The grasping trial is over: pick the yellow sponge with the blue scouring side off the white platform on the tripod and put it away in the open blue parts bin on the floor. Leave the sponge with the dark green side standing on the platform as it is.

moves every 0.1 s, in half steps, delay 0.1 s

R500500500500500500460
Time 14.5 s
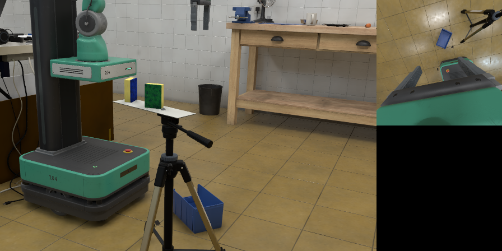C515 R516519724500600500453500412110e424445738

R490502486500506500460
R475506466500514500460
R459510441500522500500
R445514425500528500460
R438516415500532500465
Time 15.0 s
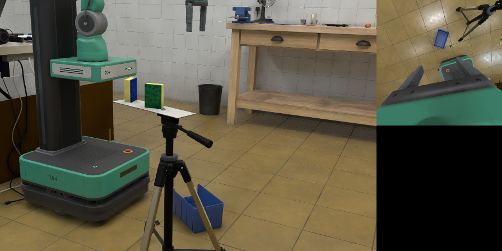C515 R508521714500600500441500419089e418443736

R435518411500536500500
R439518410500536502500
R439518410498534502500
R441516410498534502500
R437514411498534500500
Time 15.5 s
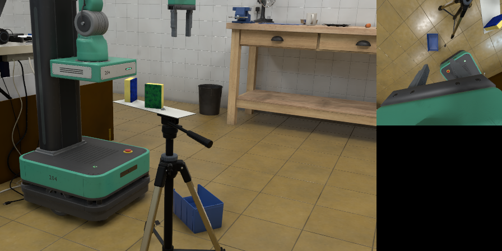C515 R492525690500600501419501442063e411442733

R437516413500534500500
R436518415498534502500
R439518414498534502500
R441516414498534502500
R439518412498534500500
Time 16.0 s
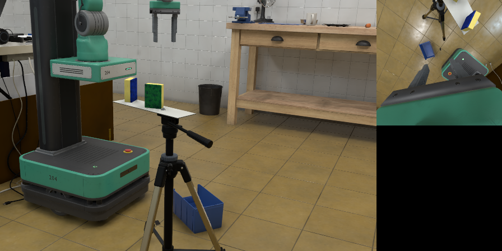C515 R476530668500600501405500469063e408442728

R439522410498534502500
R437526413500534502500
R438530415500534502500
R440536418498534500500
R442542418498536500500
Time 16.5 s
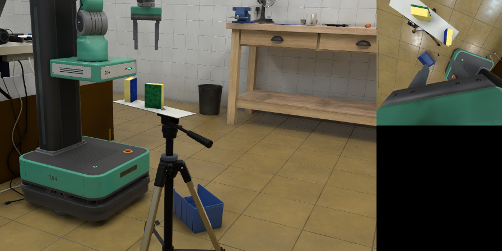C515 R460537645500600501400500500063e408445719

R452546430498532502500
R462550444498528502500
R477548464498520500500
R489542480498516500500
R497528491498510500500
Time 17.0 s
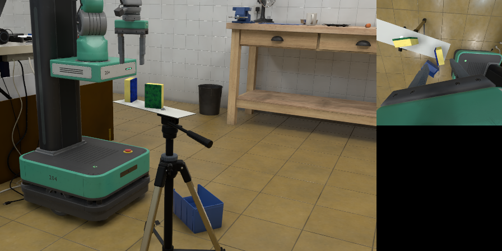C515 R451548633500600501402500521063e409449711

hold
R500502500
hold
hold
R498512500
R496532499
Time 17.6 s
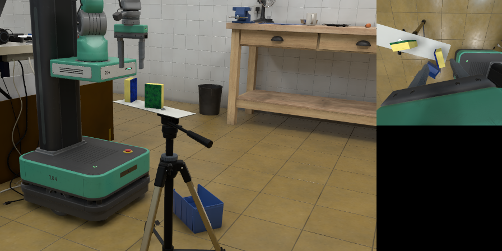C515 R451550632500600500403500524063e410450709

R496558499
R498574500
R498574502
R498558502500500500460
R498536500500500500460
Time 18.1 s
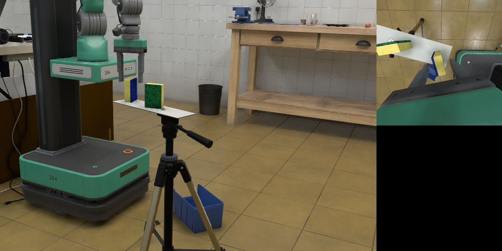C515 R450566632500600500403500524063e412454705

R500524500500500500460
R500512500
R500504500498500500460
R500500498498500500466
hold
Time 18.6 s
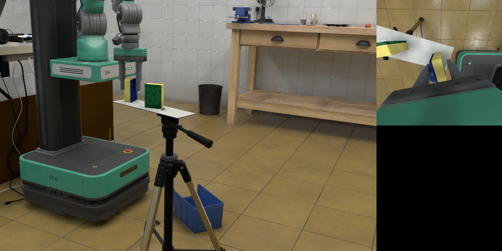C515 R450571632500600500403500524043e413455704

hold
hold
hold
hold
R502476502500500500495
R505452507
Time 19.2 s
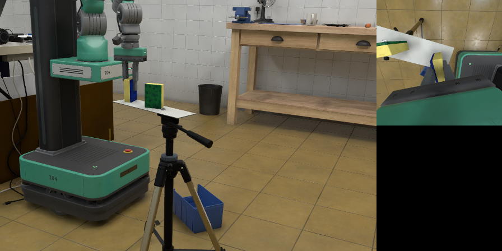C515 R450570632500600500403500524022e412455704

R519436521
R536440540
R556458555
R573480566
R576514571
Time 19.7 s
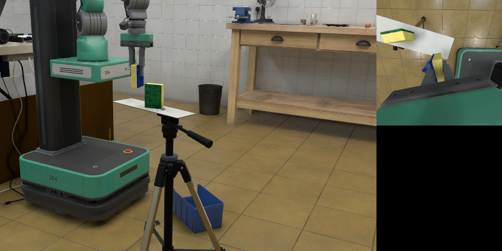C515 R459557641500600499403500524021e413450713

R574538570
R569558563
R564568557
R561574552
R557580549
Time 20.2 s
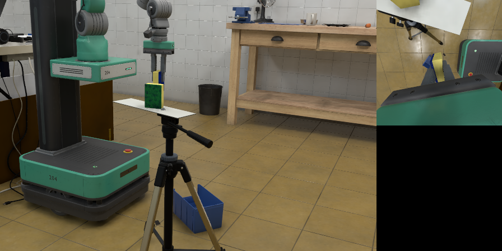C515 R477569658499600500403499524021e422454714

R553588547
R550590544
R546594544
R546594544
R544594541
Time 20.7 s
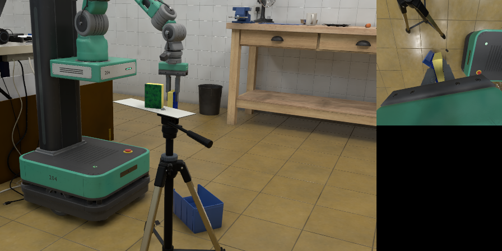C515 R490592670499600500403499524021e435465712

R542596541
R543598539
R544600539
R543598539
R539596536
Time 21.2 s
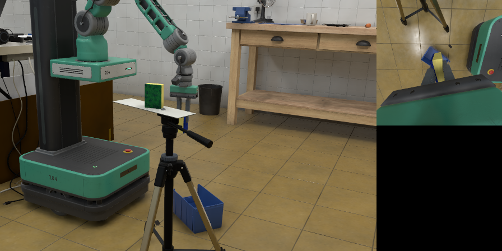C515 R502617681499600500403499524021e449482712

R539594534
R539598536
R539600534
R539600532
R536606532
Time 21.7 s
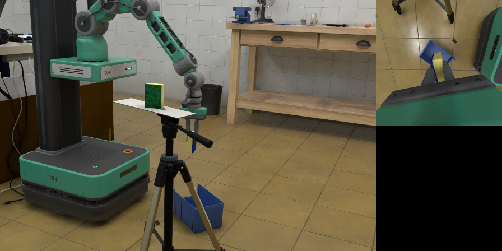C515 R512642691499600500403499524021e459504715

R532608531
R526608526
R525604520
R518602513
R511592506
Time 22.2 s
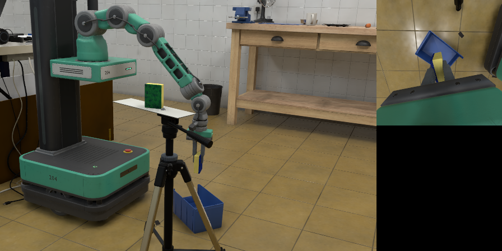C515 R519669698499600500403499524021e461534719

R508576503
R506556501
R502532498
hold
R503500496
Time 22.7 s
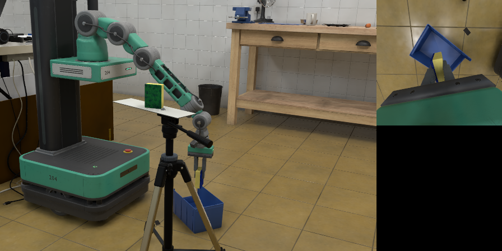C515 R520684699500600500403500524021e457551721

hold
hold
R500500500
R500506500e498510500
R500518500e498522500
R500530500e500532500
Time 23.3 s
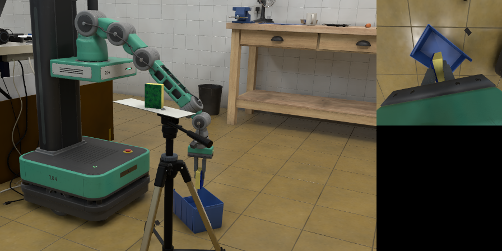C515 R520685699500600500403500524021e456553721

R500540500e500542500
R500550500e496556501
R500558500e494566501
R502552500e496558501
R500548500e498550500
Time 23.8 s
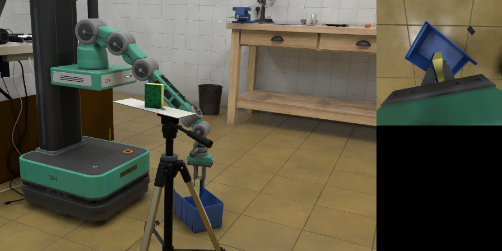C515 R520697699500600500403500524021e455567721

R500544500e500542498
R498544500e500544498
R500540500e502540498
R500540500e500540498
R500542500e500544500
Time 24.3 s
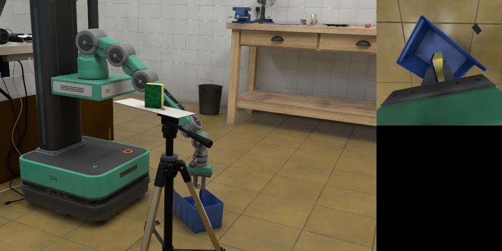C515 R520709699500600500403500524021e456578721

R498544500e500544500
R500540500e502540498
R502540500e500542500
R500540500e500542500
R500538500e502538498
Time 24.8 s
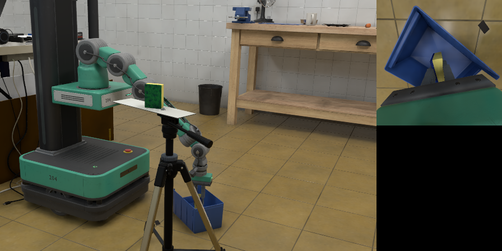C515 R520720699500600500403500524021e455589721

R502538500e502536498
R500536500e507532497
R498526500e511516496
R500512500e507506495
hold
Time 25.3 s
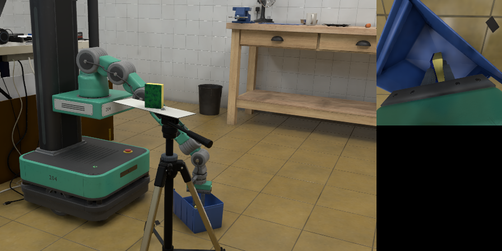C515 R521728698500600500403500524021e457595721

hold
R498502500500500500521
hold
hold
hold
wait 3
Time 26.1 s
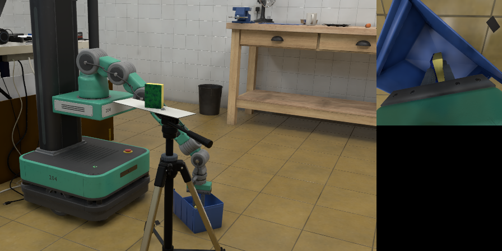C515 R520728699500600500403500524021e457595720

hold
hold
hold
hold
R502486500
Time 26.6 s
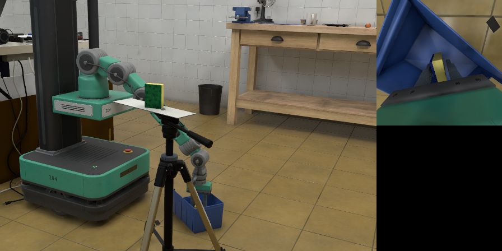C515 R520728699500600500403500524042e457595721

R504464499500500500515
R505436497
R498420498
R500408498
R500406500
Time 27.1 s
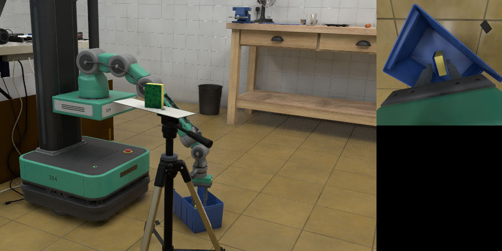C515 R521714698501600500403501524046e462574719

R500406502
R499406504
R499414504
R498428502e487446504
R498452500
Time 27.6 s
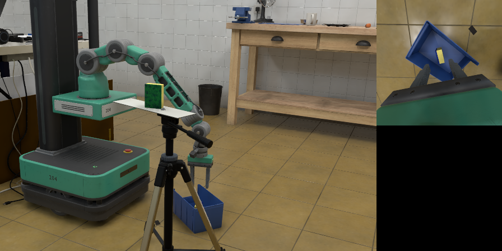C515 R521691699501600500403501524057e461551719

hold
hold
R500500500
hold
hold
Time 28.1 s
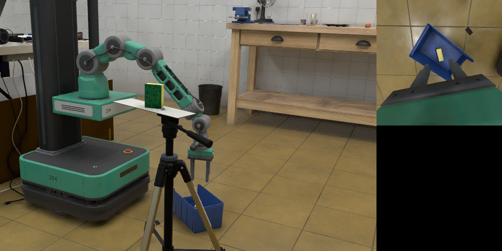C515 R521687699500600500403500524057e461550719

hold
hold
hold
hold
hold
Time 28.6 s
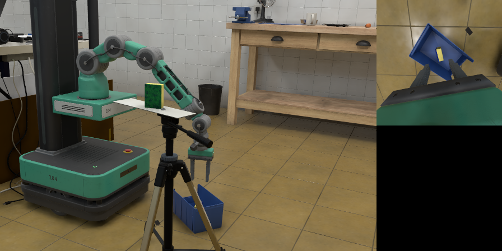C515 R521687699500600500403500524057e461550719

hold
hold
hold
hold
hold
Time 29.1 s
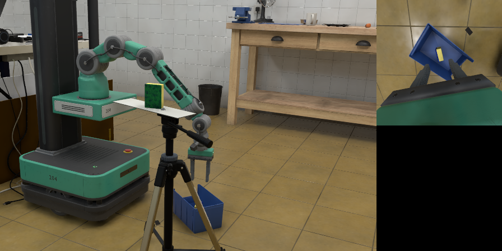C515 R521687699500600500403500524057e461550719

done
